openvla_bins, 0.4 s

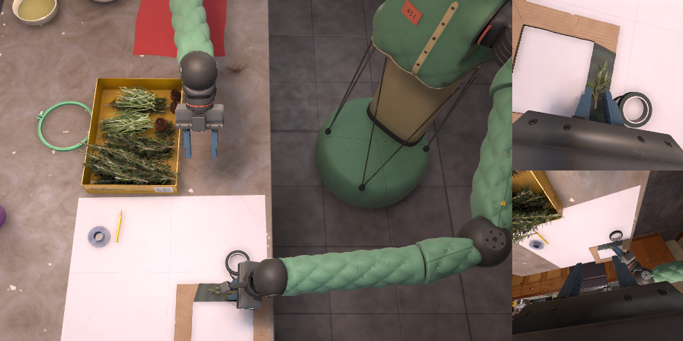R -134 -44 1211, -2 88 48, 100 1 2, 52. L -61 316 1289, -47 34 81, 2 -92 40, 21. Camera 2247, 2 -40 -92

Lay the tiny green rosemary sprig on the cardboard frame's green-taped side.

128 127 128 128 128 128 121 128 130 132 128 128 128 0
